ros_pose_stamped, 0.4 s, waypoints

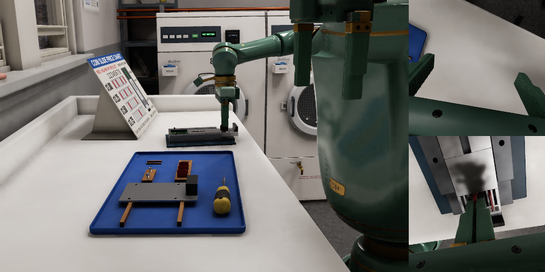R 260 -500 58, 0 0 -100, -14 -99 0, 2. L 369 293 286, 0 0 -100, 0 100 0, 110. Base. Camera 646 771 355, -23 -94 -25, -97 25 -2
right_pose: {position: {x: 0.2599, y: -0.4998, z: 0.0578}, orientation: {x: 0.998, y: -0.068, z: 0.001, w: 0.001}}
right_gripper: {position: 0.0019}
left_pose: {position: {x: 0.3694, y: 0.2927, z: 0.2860}, orientation: {x: -0.001, y: 1.000, z: 0.000, w: 0.001}}
left_gripper: {position: 0.1100}
base: {forward: 0.0000, left: 0.0000, turn_left: 0.000}

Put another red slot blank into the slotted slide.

right_pose: {position: {x: 0.2602, y: -0.4999, z: 0.0533}, orientation: {x: 0.998, y: -0.068, z: 0.001, w: 0.000}}
right_gripper: {position: 0.0029}
left_pose: {position: {x: 0.3694, y: 0.2928, z: 0.2861}, orientation: {x: -0.001, y: 1.000, z: 0.000, w: 0.001}}
base: {forward: 0.0001, left: 0.0000, turn_left: 0.000}
